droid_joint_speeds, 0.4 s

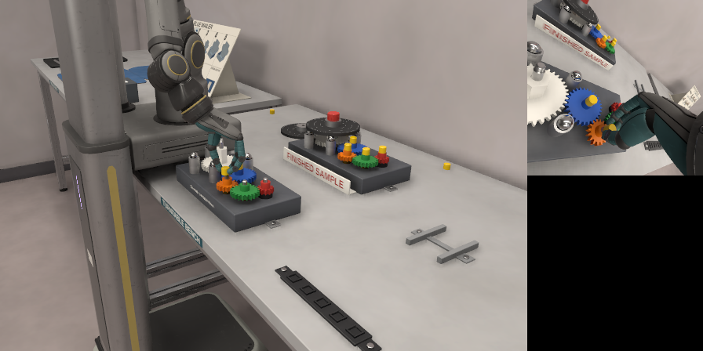R joints 144 12 29 136 53 38 -126, 21 -307 96, -4 -3 -100, 82 -58 -2, 8, tips 13 26 104, 17 47 105, 3 48 105. Torso joints 575. Base. Camera -381 -1094 457, 48 78 -40, 85 -53 0

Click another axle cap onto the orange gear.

[-0.04, -0.02, 0.03, 0.04, 0.05, -0.10, -0.03, 1.00, 0.000, 0.000, 0.000, 0.000, 0.000, 0.000, 0.000, 0.000, 0.000, 0.000, 0.000, 0.000, 0.000]
